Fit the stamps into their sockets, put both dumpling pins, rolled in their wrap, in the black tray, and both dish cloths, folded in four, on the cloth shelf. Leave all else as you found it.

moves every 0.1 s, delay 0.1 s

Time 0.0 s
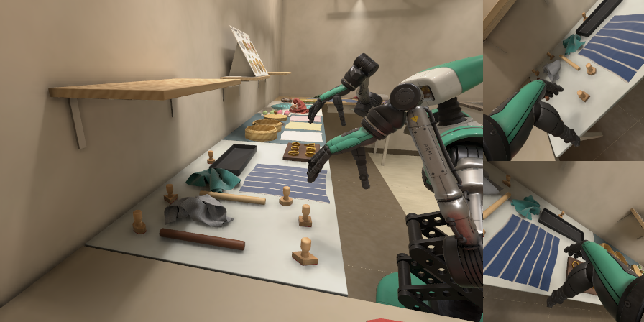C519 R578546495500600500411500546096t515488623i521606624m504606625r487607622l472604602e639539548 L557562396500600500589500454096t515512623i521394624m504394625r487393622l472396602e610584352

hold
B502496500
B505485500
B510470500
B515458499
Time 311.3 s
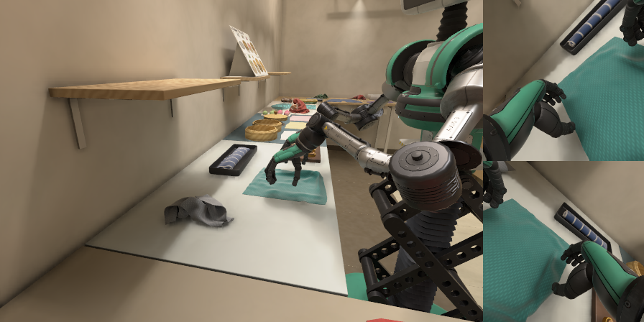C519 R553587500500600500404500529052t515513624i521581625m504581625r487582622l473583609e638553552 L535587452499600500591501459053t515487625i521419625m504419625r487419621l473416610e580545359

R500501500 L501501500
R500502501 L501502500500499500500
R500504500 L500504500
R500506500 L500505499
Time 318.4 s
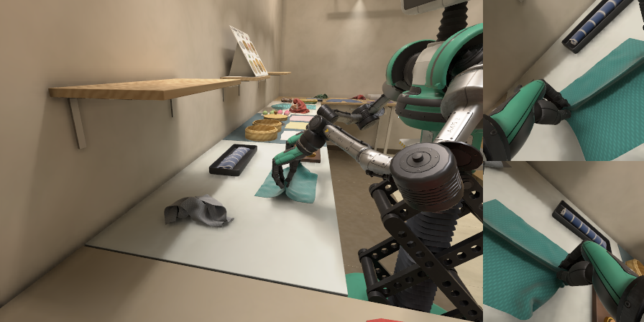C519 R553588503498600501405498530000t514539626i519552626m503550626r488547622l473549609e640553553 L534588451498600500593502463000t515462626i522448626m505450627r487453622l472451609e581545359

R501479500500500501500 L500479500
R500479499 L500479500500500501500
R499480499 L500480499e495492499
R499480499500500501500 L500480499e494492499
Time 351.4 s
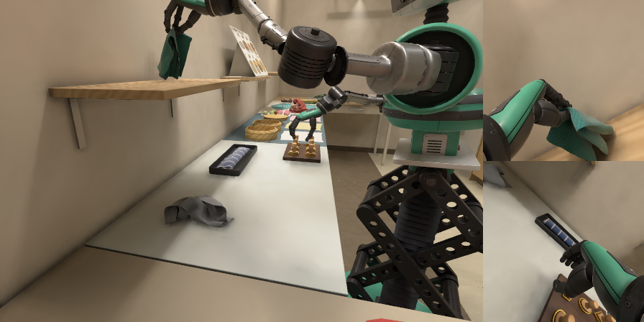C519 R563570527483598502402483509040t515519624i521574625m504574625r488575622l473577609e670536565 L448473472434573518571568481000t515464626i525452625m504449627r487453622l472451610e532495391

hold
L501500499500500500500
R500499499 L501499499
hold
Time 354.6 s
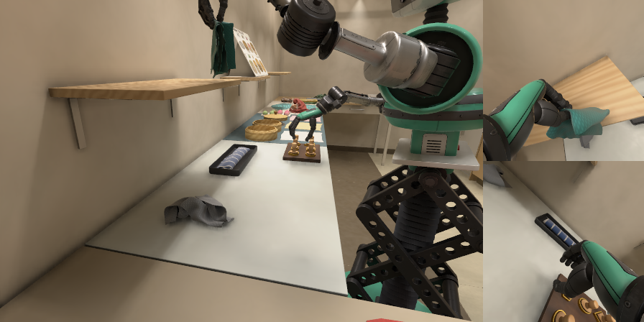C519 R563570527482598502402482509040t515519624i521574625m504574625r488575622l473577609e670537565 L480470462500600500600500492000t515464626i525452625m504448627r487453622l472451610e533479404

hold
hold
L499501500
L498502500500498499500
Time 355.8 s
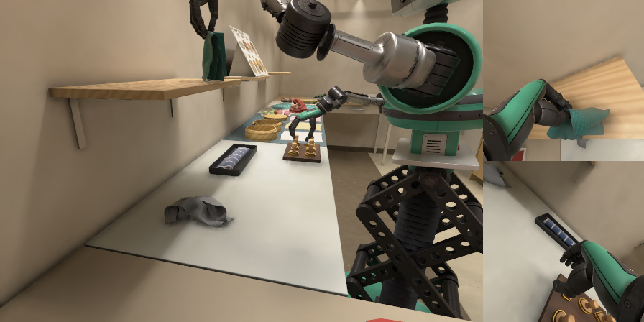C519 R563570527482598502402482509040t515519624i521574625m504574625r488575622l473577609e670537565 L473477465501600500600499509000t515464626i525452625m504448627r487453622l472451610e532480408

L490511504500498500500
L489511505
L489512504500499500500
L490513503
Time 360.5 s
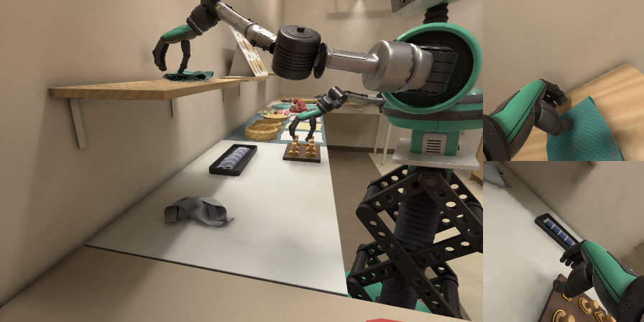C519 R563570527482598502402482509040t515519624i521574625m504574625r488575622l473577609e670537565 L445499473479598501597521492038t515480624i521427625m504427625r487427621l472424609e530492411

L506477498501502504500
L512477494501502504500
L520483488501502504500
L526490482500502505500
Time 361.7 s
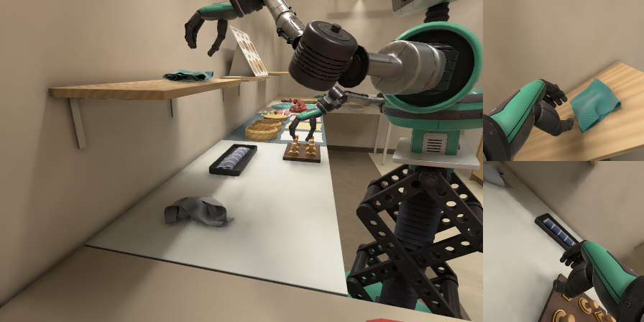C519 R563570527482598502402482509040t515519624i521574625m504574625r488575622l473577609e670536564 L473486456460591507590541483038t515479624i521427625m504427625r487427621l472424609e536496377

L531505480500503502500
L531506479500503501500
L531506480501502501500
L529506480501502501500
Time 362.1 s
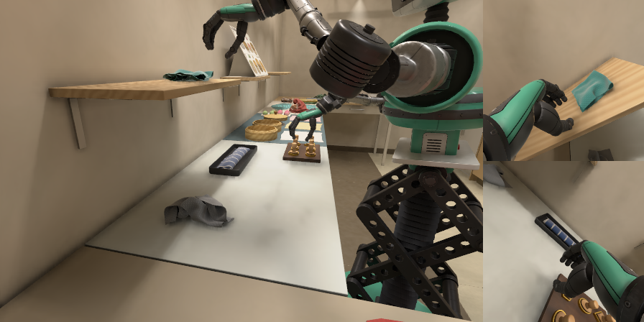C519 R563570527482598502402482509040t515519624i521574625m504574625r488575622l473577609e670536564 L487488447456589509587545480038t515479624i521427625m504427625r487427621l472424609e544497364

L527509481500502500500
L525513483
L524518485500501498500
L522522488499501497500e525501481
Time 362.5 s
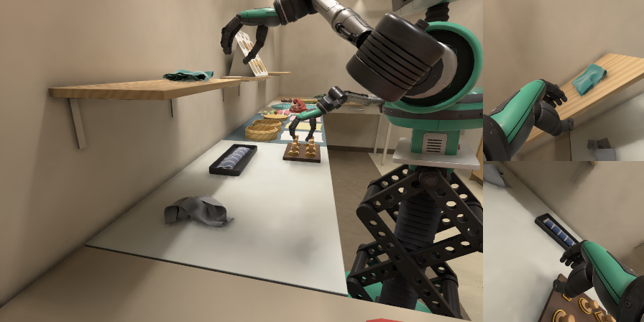C519 R563570527482598502402482509040t515519624i521574625m504574625r488575622l473577609e670536564 L499492439455589511586546478038t515479624i521427625m504427625r487427621l472424609e556497352

L517522491e520503485
L512519493499500498500
L508511495500500498500
L505507497500500498500
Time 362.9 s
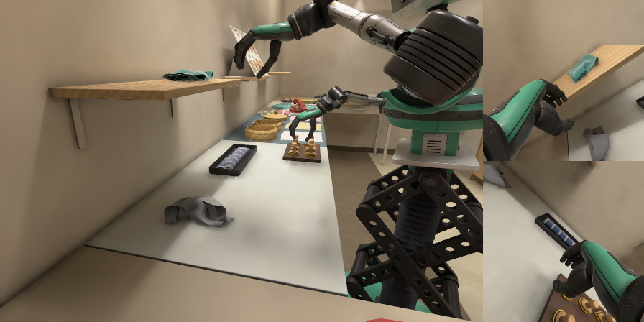C519 R563570527482598502402482509040t515519624i521574625m504574625r488575622l473577609e670537565 L507501435457590511587544477038t515479624i521427625m504427625r487427621l472424609e565498345

L502503499
hold
hold
hold
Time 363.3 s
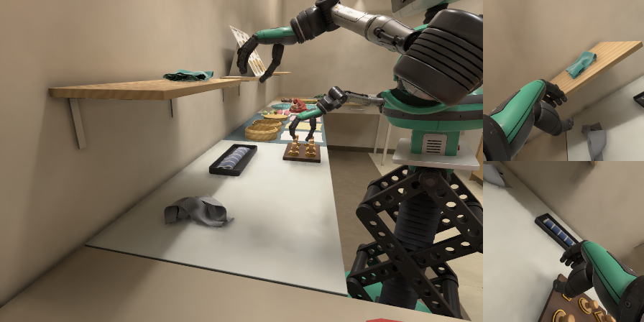C519 R563570527482598502402482509040t515519624i521574625m504574625r488575622l473577609e670537565 L508503434459591511588542477038t515479624i521427625m504427625r487427621l472424609e567498344

hold
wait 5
B498502504
B492509516
B485517531
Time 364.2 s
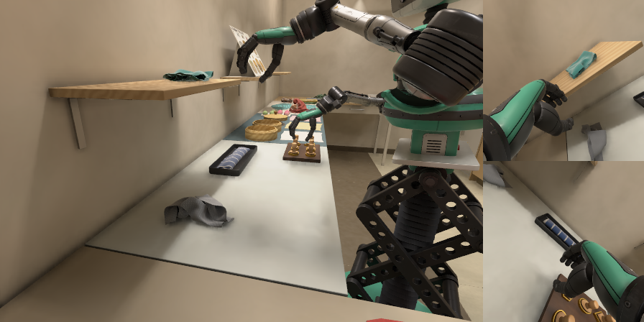C519 R562570527482598502402482509040t515519624i521574625m504574625r488575622l473577609e670537564 L508503434459591510588542478038t515479624i521427625m504427625r487427621l472424609e568498343

B479524543
B476527550
B476527549
B480522542
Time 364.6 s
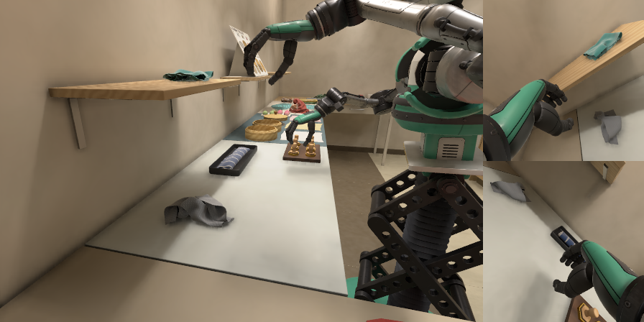C519 R556570504482598500402482497040t515519624i521574625m504574625r488575622l473577609e658537555 L513503405458591505590542488038t515479624i521427625m504427625r487427621l472424609e583498323

B486515529
B494507514
hold
hold
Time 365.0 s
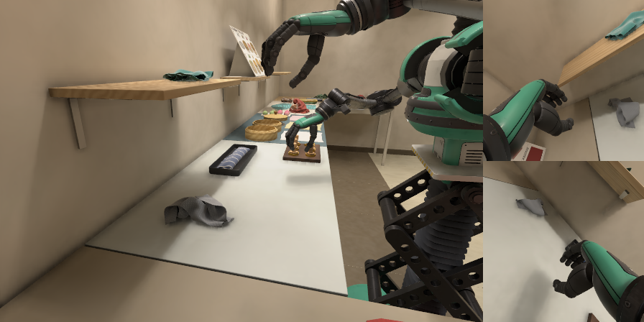C519 R553569487482598499402482488040t515519624i521574625m504574625r488575622l473577609e650537547 L520503384457590502590543497038t515479624i521427625m504427625r487427621l472424609e596498309

hold
hold
hold
hold
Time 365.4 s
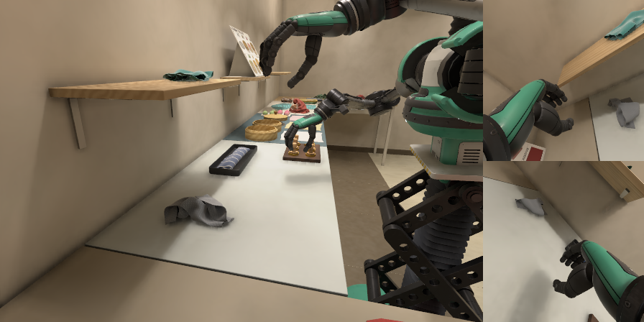C519 R553570487483598498402482488040t515519624i521574625m504574625r488575622l473577609e650537547 L519503385458591502591542497038t515479624i521427625m504427625r487427621l472424609e596498309

hold
hold
hold
L499501500500501500500
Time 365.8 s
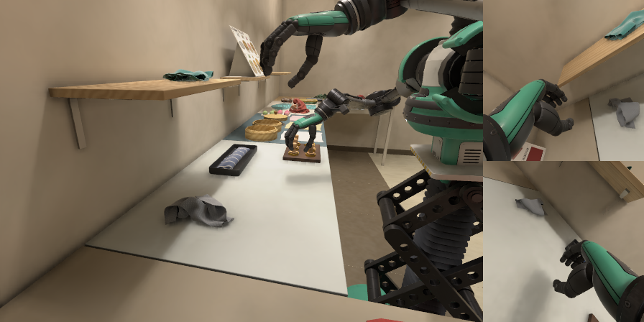C519 R553570487483598498402482488040t515519624i521574625m504574625r488575622l473577609e650537547 L519503385458591502591542496038t515479624i521427625m504427625r487427621l472424609e596498309

L496504502500503500500
L492508504500505501500
L489512507500508501500
L484516509500511501500
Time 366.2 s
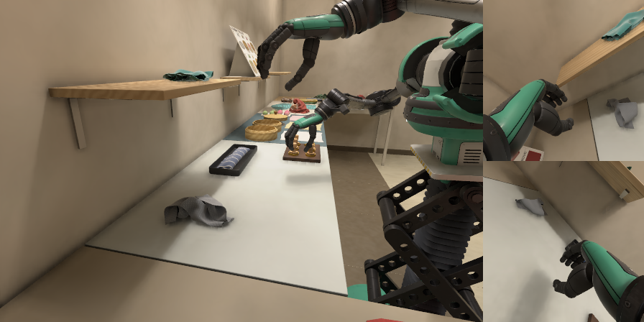C519 R553570487482598498402482488040t515519624i521574625m504574625r488575622l473577609e650537547 L517505386457590503590543493038t515479624i521427625m504427625r487427621l472424609e596498309

L481518510501513501500
L480520511501514501500
L480522511501514502500
L481523511501515502500
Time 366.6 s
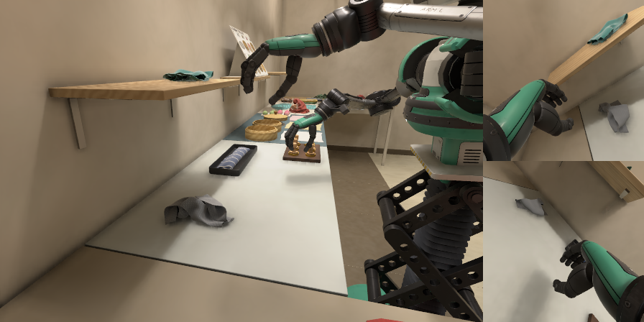C519 R553570487482598498402482488040t515519624i521574625m504574625r488575622l473577609e650537547 L509513391458590511587543476038t515479624i521427625m504427625r487427621l472424609e597498309

L483523511501515502500
L485525510502515503500
L486527509502515503500
L488529507502515503500
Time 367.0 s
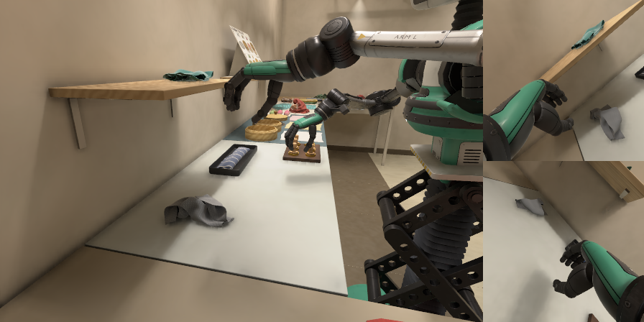C519 R553570487482598498402482488040t515519624i521574625m504574625r488575622l473577609e650537547 L502523396459589522578546458038t515479624i521427625m504427625r487427621l472424609e595498309

L490530505503515503500
L491529505503514503500
L493527505503512503500
L494523504502510502500
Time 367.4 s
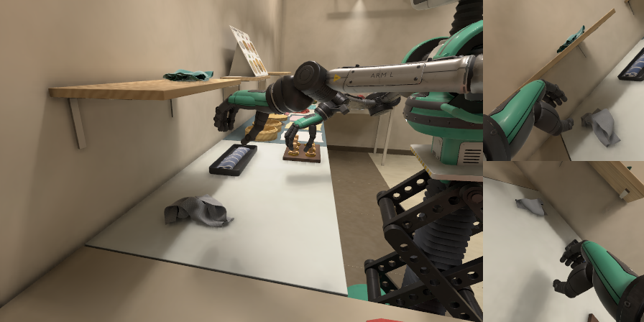C519 R553570487482598498402482488040t515519624i521574625m504574625r488575622l473577609e650537547 L497536399462586534565551444038t515479624i521427625m504427625r487427621l472424609e591500311

L494519503502509502500
L495516502502508502500
L495514502501507502500
L496512502501506502500
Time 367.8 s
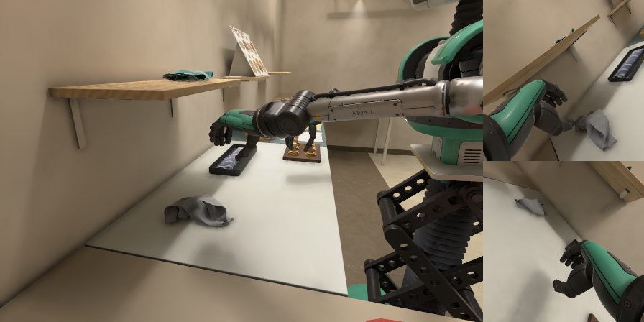C519 R553570487482598498402482488040t515519624i521574625m504574625r488575622l473577609e650537547 L494545401465584542555555437038t515479624i521427625m504427625r487427621l472424609e587502312

L498508502501504501500
L499506501501503501500
L499506502500503501500
L499506502500503500500
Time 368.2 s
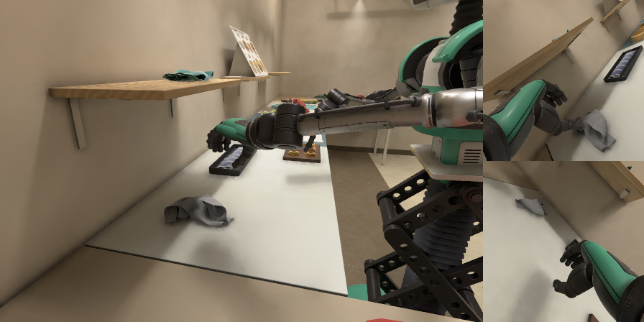C519 R553570487482598498402482488040t515519624i521574625m504574625r488575622l473577609e650537547 L493549402466582545550557434038t515479624i521427625m504427625r487427621l472424609e584503314

L499506501500503500500
L499506501501502501500
L499505503501502501500
L499505504500503501500e496505503
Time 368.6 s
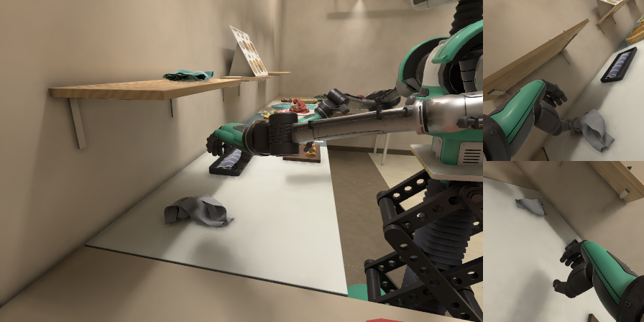C519 R553570487482598498402482488040t515519624i521574625m504574625r488575622l473577609e650537547 L493552402467582547547557433038t515479624i521427625m504427625r487427621l472424609e583505314

L499506502500503500500e497506503
L497511500501504500500e497514504
L495520502502508501500e494530508
L493532504503511501500e490544514
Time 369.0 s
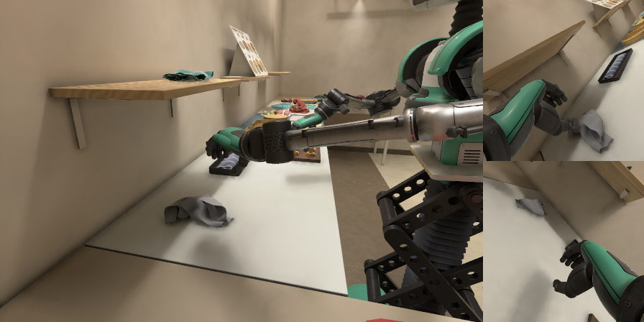C519 R553570487482598498402482488040t515519624i521574625m504574625r488575622l473577609e650537547 L492554404469581549543558431038t515479624i521427625m504427625r487427621l472424609e581507316

L491539503504513501500e490551519
L490535504503511502500e490546523
L491530506502509502500e491540525
L492529508502508501500e491536528
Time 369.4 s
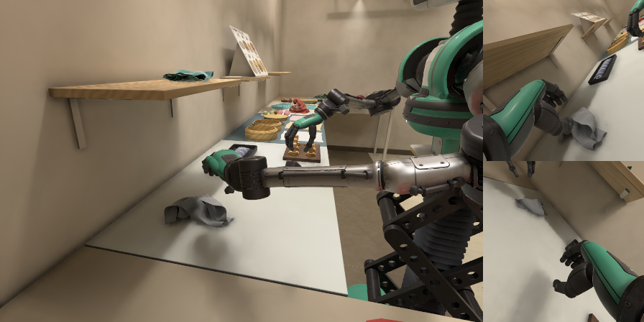C519 R553570487483598498402482488040t515519624i521574625m504574625r488575622l473577609e650537547 L489569406476578557529562427038t515479624i521427625m504427625r487427621l472424609e577526323

L491528509501506500500e490531529
L491524510500504500500e490522527
L493521509500503500500e491514522
L494515507
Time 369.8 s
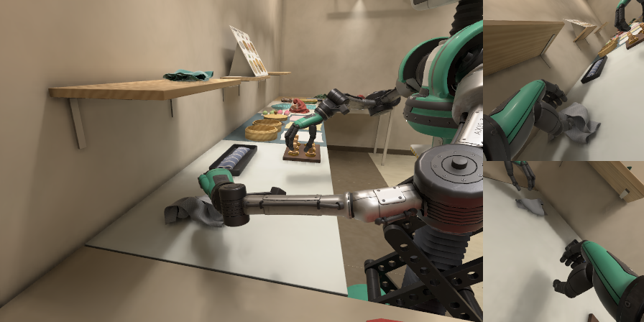C519 R553570487482598498402482488040t515519624i521574625m504574625r488575622l473577609e650537547 L485581410482577561522564426038t515479624i521427625m504427625r487427621l472424609e572540336

L496510505500501500500
L498505503
hold
hold
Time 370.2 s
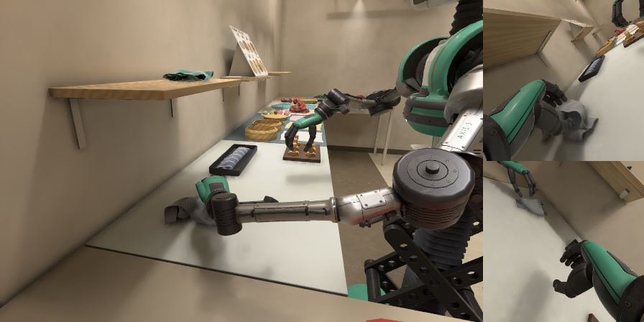C519 R553570487482598498402482488040t515519624i521574625m504574625r488575622l473577609e650537547 L483586412483577562520564426038t515479624i521427625m504427625r487427621l472424609e570543341

hold
L500500501
L500501502
L499502503
L498502505
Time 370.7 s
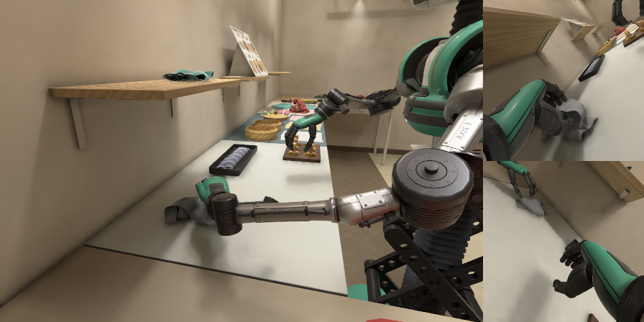C519 R553570487482598498402482488040t515519624i521574625m504574625r488575622l473577609e650537547 L483586412483577562520564426038t515479624i521427625m504427625r487427621l472424609e569543342

L499503508
L499504509
L500504509
L500503509
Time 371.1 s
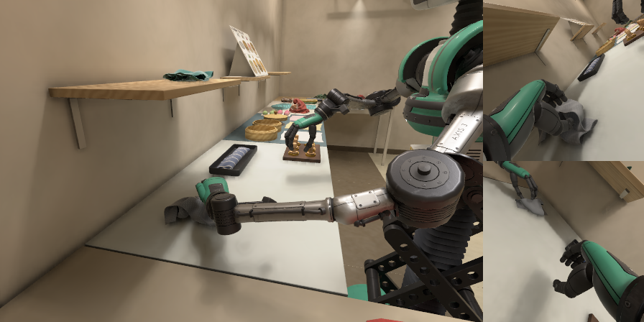C519 R553570487482598498402482488040t515519624i521574625m504574625r488575622l473577609e650537547 L482588415483577562520564426038t515479624i521427625m504427625r487427621l472424609e569544344

L499501509
L498500509
L498500510
L498500510
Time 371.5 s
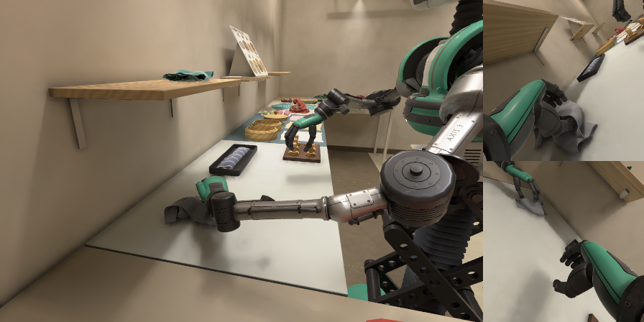C519 R553570487482598498402482488040t515519624i521574625m504574625r488575622l473577609e650537547 L482589419483577562520564426038t515479624i521427625m504427625r487427621l472424609e568545346

L498498508
L499497507
L499495507
L498493506
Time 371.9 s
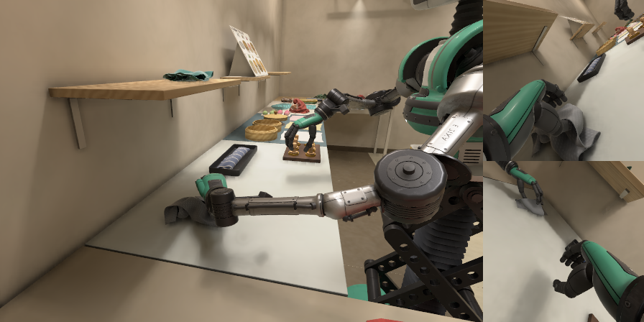C519 R553570487482598498402482488040t515519624i521574625m504574625r488575622l473577609e650537547 L481588423483577562520564426038t515479624i521427625m504427625r487427621l472424609e567545349

L497492505499500500500
L496491505
L495492506499500500500
L494493506499500500500
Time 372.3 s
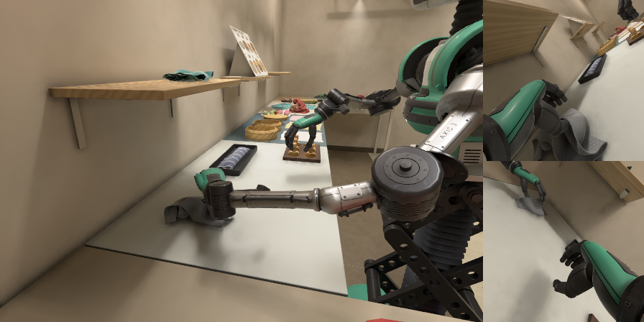C519 R553570487482598498402482488040t515519624i521574625m504574625r488575622l473577609e650537547 L480585426483578561520563425038t515479624i521427625m504427625r487427621l472424609e565544349

L493494505
L492496505499500500500
L493497505
L495497505
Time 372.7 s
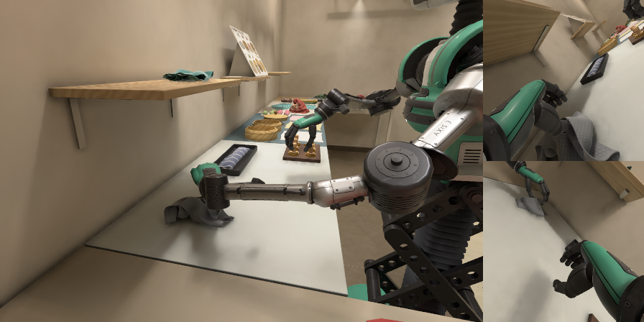C519 R553570487482598498402482488040t515519624i521574625m504574625r488575622l473577609e650537547 L477583428483578560520562424038t515479624i521427625m504427625r487427621l472424609e563543352

L497498503
L498499501499500500500
hold
hold
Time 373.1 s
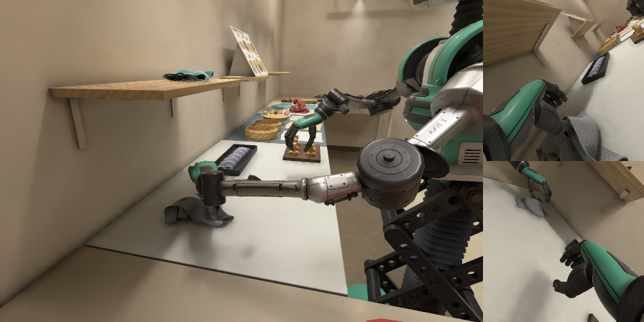C519 R553570487482598498402482488040t515519624i521574625m504574625r488575622l473577609e650537547 L475582429483579559520562424038t515479624i521427625m504427625r487427621l472424609e561542354

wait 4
L500500500
hold
L499501502
L498502503
